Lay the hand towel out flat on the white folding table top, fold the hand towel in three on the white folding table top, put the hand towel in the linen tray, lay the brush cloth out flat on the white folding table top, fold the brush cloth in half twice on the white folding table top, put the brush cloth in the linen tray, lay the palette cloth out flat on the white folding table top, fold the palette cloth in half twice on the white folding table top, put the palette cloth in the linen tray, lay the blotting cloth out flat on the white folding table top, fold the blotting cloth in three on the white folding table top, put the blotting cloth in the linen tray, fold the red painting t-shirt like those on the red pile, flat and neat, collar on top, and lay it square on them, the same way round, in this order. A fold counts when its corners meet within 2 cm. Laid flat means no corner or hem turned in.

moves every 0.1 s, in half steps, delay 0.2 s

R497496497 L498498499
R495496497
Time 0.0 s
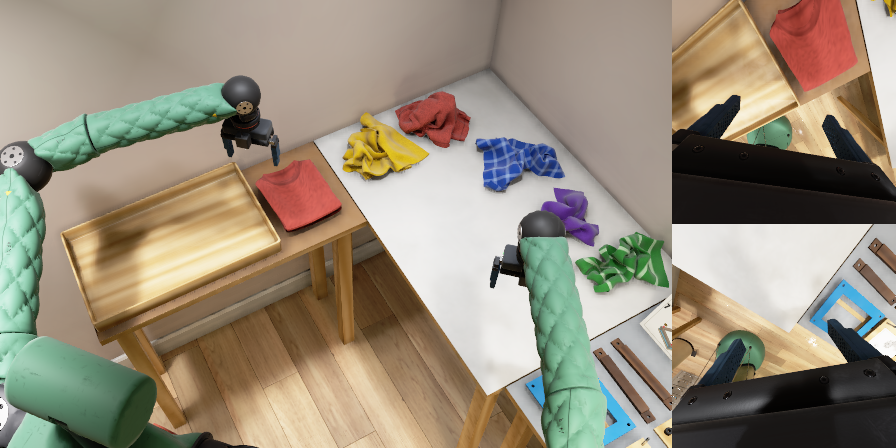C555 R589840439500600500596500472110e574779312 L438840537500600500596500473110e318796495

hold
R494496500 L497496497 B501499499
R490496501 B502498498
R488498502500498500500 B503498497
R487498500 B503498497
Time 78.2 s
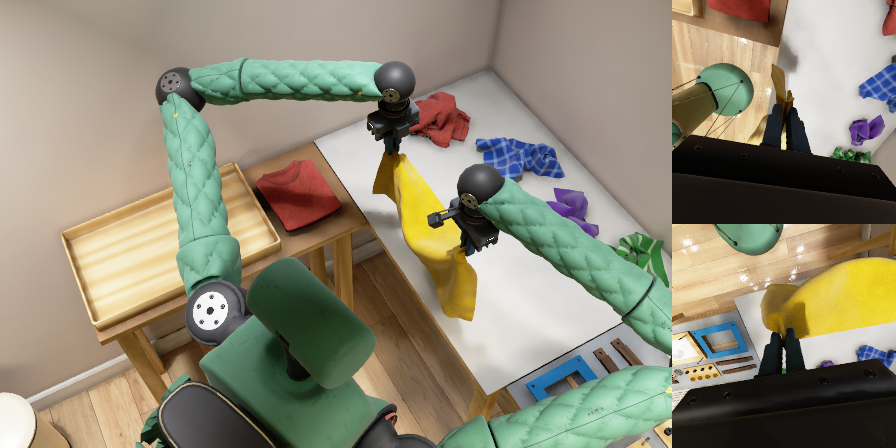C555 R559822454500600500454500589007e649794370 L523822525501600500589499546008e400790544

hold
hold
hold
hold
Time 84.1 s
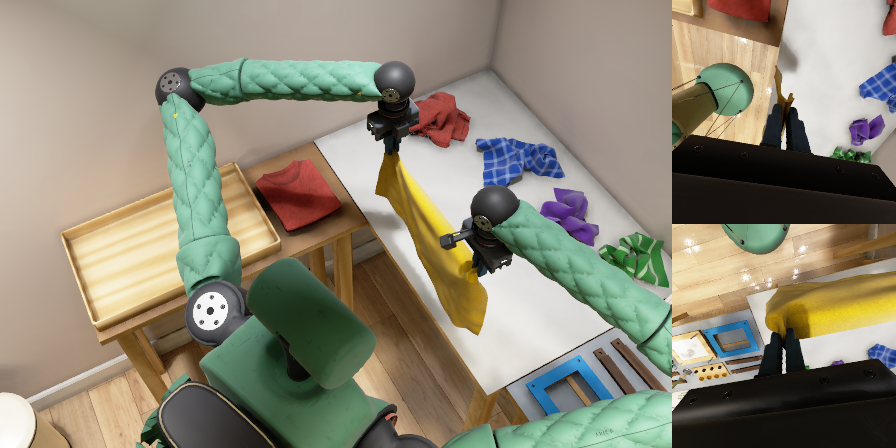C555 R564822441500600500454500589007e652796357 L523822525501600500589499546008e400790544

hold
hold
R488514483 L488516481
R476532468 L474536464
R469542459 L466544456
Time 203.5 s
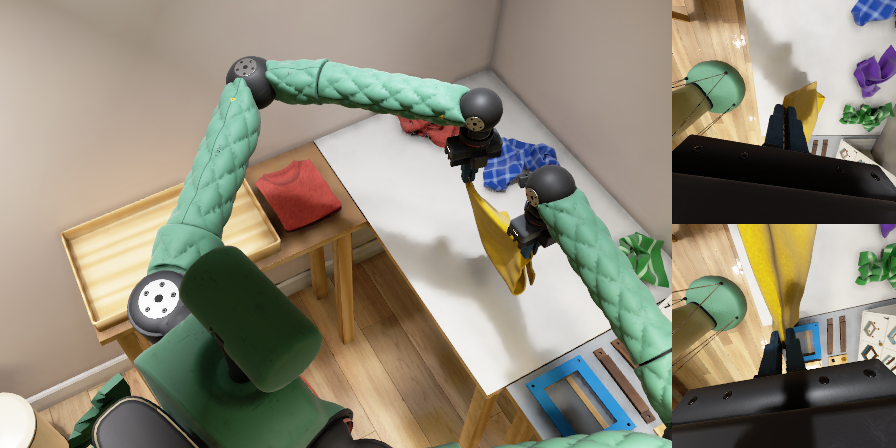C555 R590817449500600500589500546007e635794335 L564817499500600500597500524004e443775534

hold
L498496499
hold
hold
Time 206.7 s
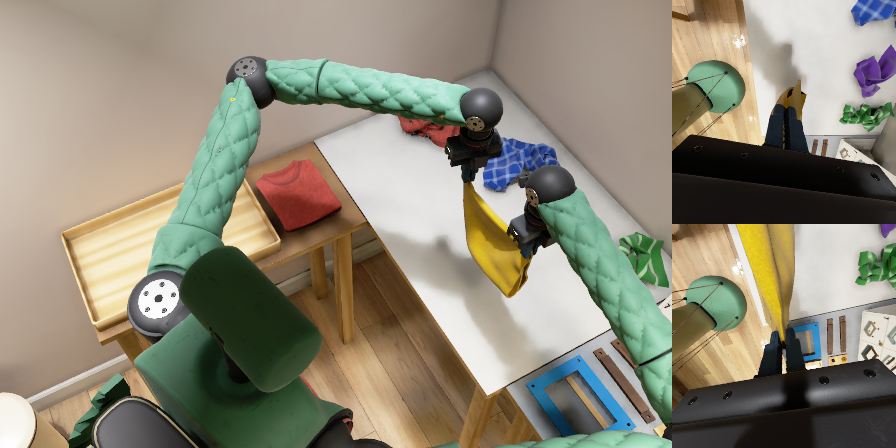C555 R590817449500600500589500546007e635794335 L564817498500600500597500524004e443775534

hold
hold
hold
hold
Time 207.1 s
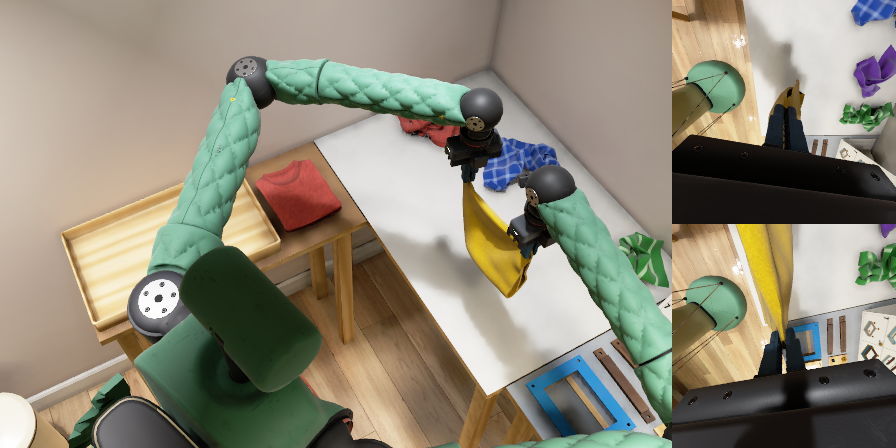C555 R590817449500600500589500546007e635794335 L564817498500600500597500524004e443775534

hold
hold
hold
hold
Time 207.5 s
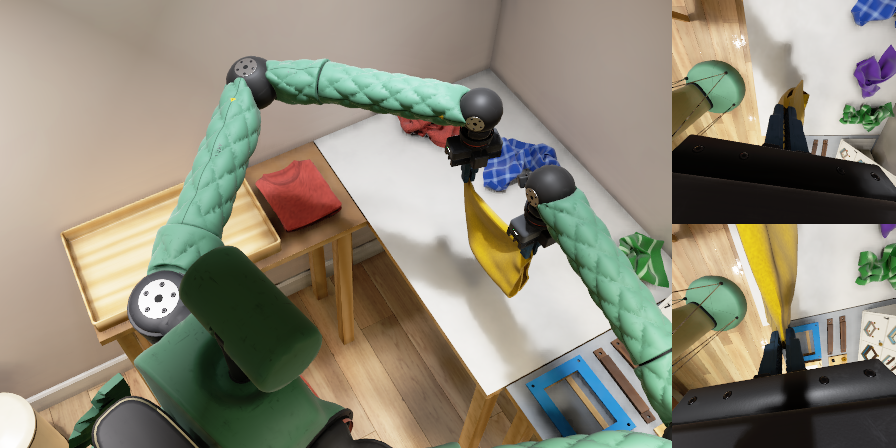C555 R590817449500600500589500546007e635794335 L564817498500600500597500524004e443775534

hold
hold
hold
hold
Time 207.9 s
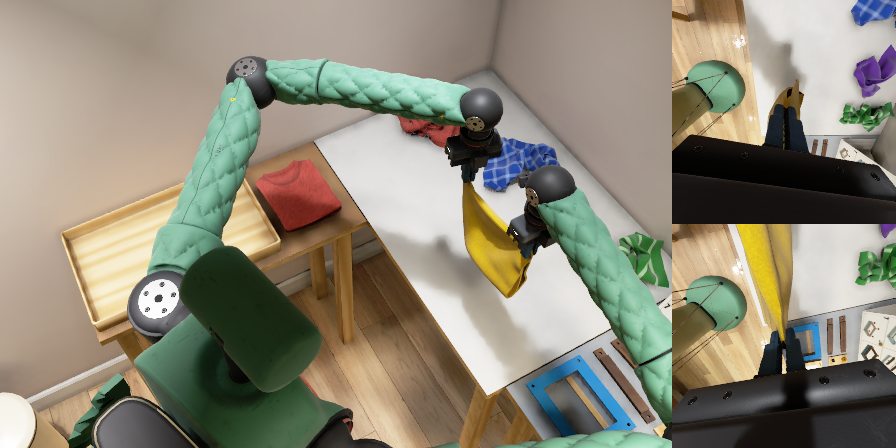C555 R590817449500600500589500546007e635794335 L564817498500600500597500524004e443775534

hold
hold
hold
hold
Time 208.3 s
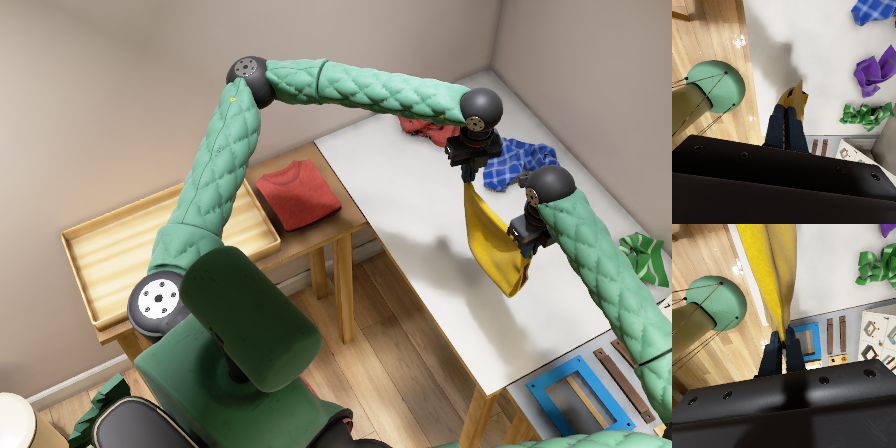C555 R590817449500600500589500546007e635794335 L564817498500600500597500524004e443775534

hold
R493536498e500488494 L491536498
R490576495 L488576495e501538504
R488592493 L486596494
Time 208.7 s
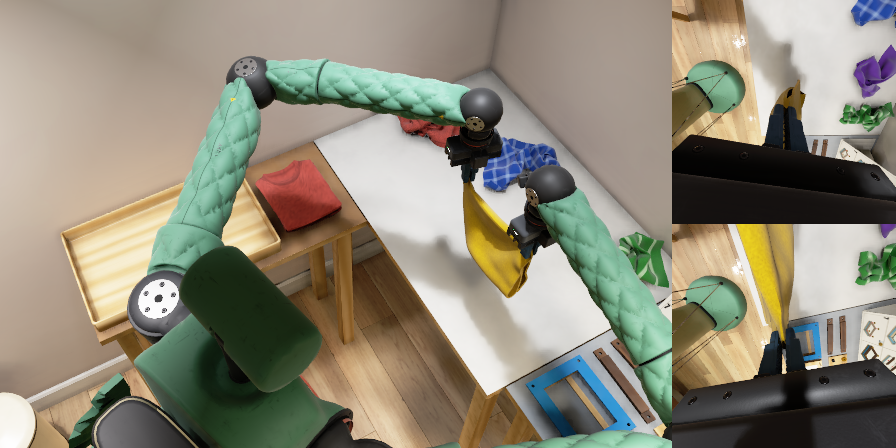C555 R590818449500600500589500546007e635794335 L564817498501600500597499524004e443775534

R486594494e501544498 L485592492e505526503
R483596493 L482594489e500556506
R483590493 L483588491
R486588494 L486590494
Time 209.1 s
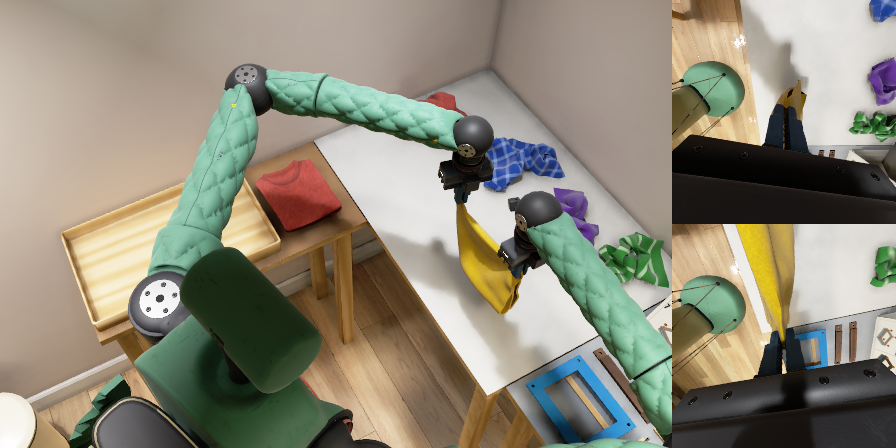C555 R588838448500600500589500546007e635798332 L561837497500600500597500524004e441781536

R493582496 L494582500
R504574499 L502574506
R514570504 L509570508
R519564509 L516564510
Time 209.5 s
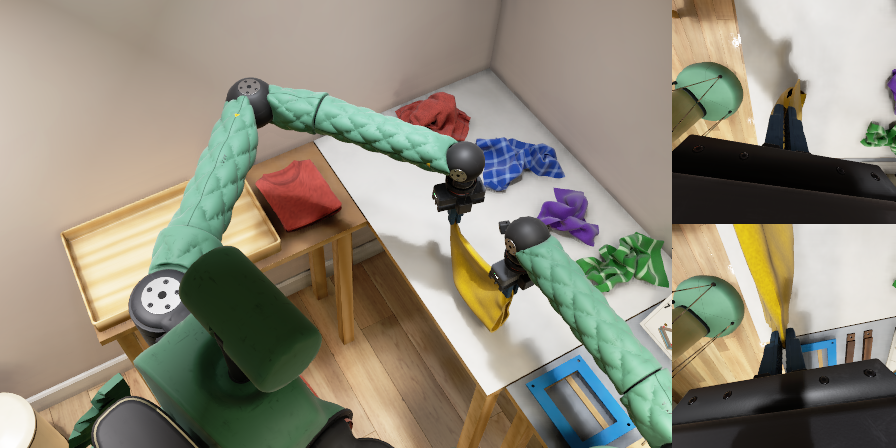C555 R586857446500600500589500546007e635806330 L560856496500600500597500524004e440793537

R521560513 L521560513e529532493
R523558514 L523560514
R523556514 L523556514
R525550515 L524552516
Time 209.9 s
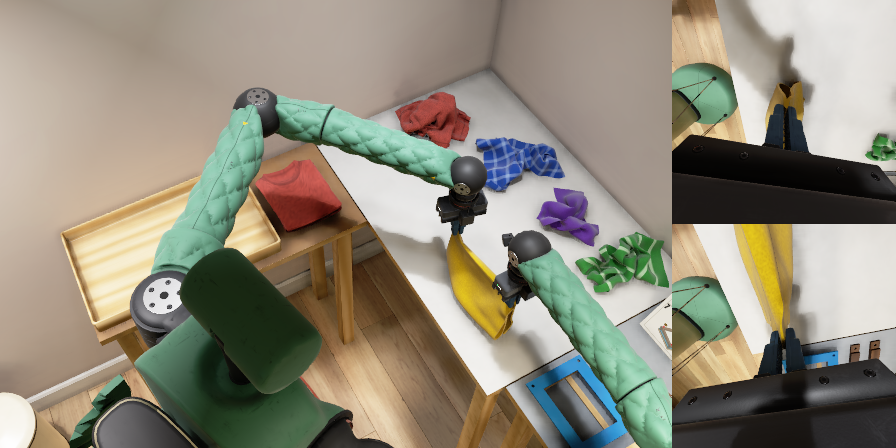C555 R590872449500600500589500546007e634814330 L564871499500600500597500524004e443800536

R525554513 L523554514
R527550515 L525548513
R528546517 L527544515
R525542515e491518519 L528540517
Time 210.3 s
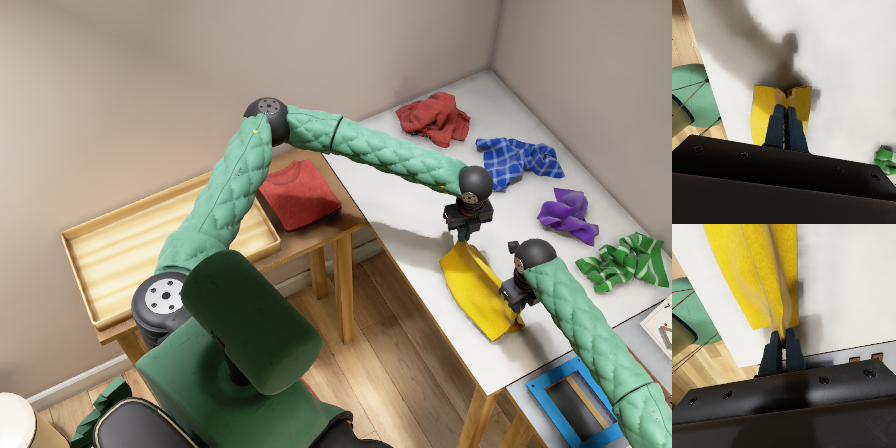C555 R597884452499600500589501546007e633820330 L569883502500600500597500524004e448806535

R525542515 L529540514
R526540517 L529540514
R527546515 L527544515
R530538516 L527538515
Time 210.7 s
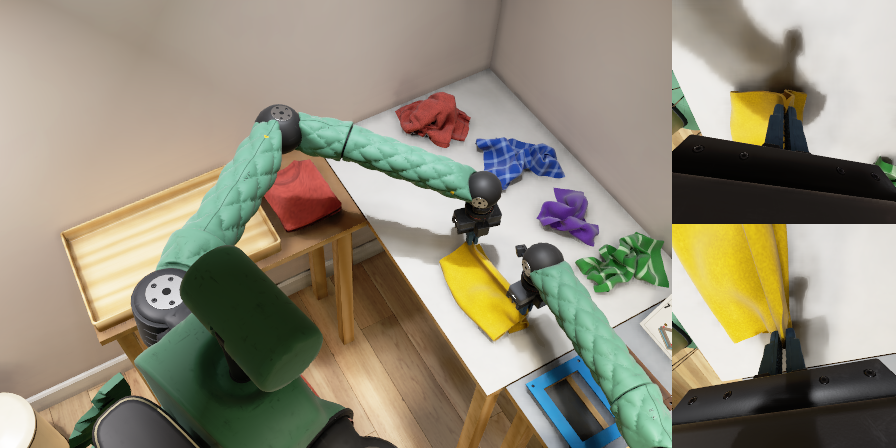C555 R603893455499600500589501546007e632823332 L576892505500600500597500524004e454810532

R527536513 L524536511
R515524508 L516522506
hold
hold
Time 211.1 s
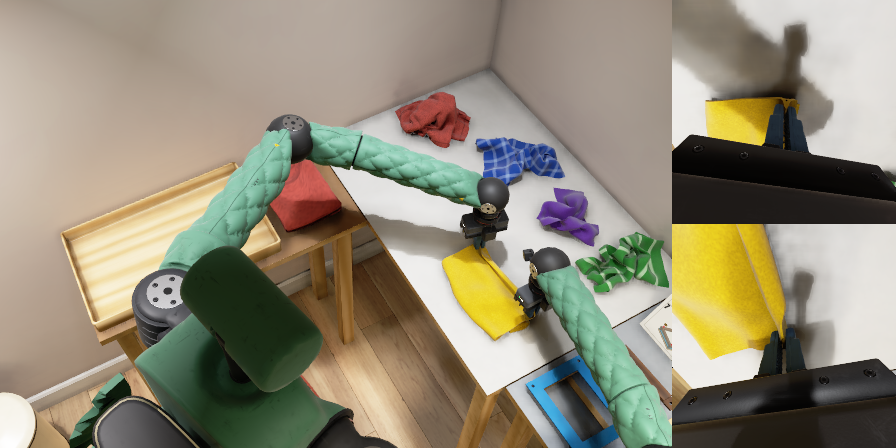C555 R609902458499600500589501546007e631828334 L582901508500600500597500523004e460815529

hold
hold
L498500501
hold
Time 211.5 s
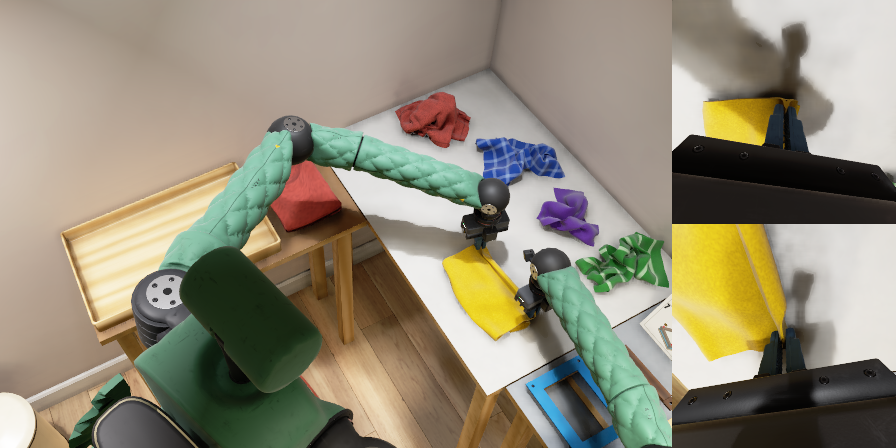C555 R609902458499600500589500546007e631828334 L582901508501600500597499524004e460816529

L496500501
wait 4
R498498499499500498509
hold
hold
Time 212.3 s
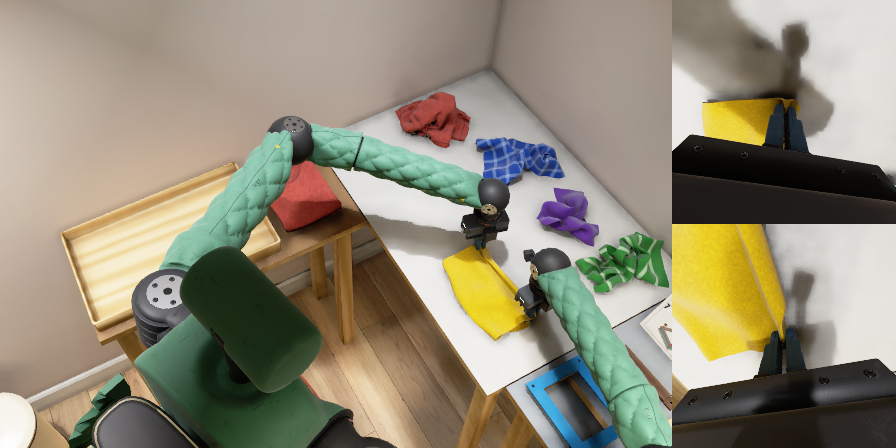C555 R609902458499600500589500546007e631828335 L582901508500600500597500524004e460816529

hold
R498498499500500500500
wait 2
R498492501
R499486502
